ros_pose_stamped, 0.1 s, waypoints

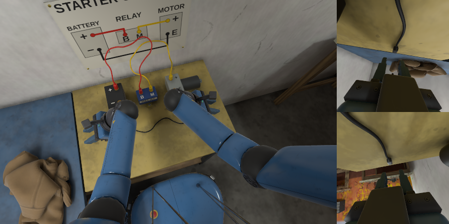R 421 -237 55, -5 -77 -64, 100 -7 0, 35. L 454 264 53, 5 76 -64, -100 7 0, 35. Base. Camera 174 52 767, 36 -14 -92, -31 -95 2
right_pose: {position: {x: 0.4213, y: -0.2367, z: 0.0552}, orientation: {x: 0.662, y: 0.618, z: -0.309, w: 0.290}}
right_gripper: {position: 0.0350}
left_pose: {position: {x: 0.4540, y: 0.2641, z: 0.0533}, orientation: {x: -0.619, y: 0.662, z: 0.288, w: 0.309}}
left_gripper: {position: 0.0350}
base: {forward: 0.0000, left: 0.0000, turn_left: 0.000}

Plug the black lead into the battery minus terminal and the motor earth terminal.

right_pose: {position: {x: 0.4175, y: -0.2351, z: 0.0258}, orientation: {x: 0.653, y: 0.630, z: -0.303, w: 0.292}}
left_pose: {position: {x: 0.4511, y: 0.2626, z: 0.0246}, orientation: {x: -0.620, y: 0.662, z: 0.287, w: 0.309}}
base: {forward: -0.0002, left: -0.0001, turn_left: 0.000}
